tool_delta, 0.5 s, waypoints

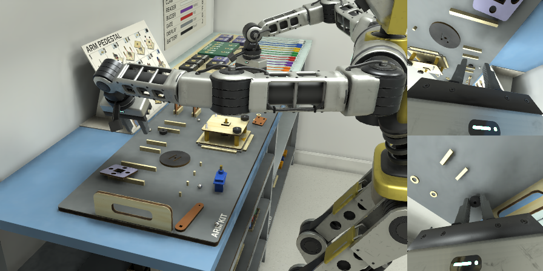R 175 545 1502, 0 100 0, -69 0 72, 24. L -170 481 1021, 17 85 50, -95 0 32, 37. Base. Camera 588, 0 44 90, 100 -1 0

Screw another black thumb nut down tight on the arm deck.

R574470461500500427488 L500500500 B500500500
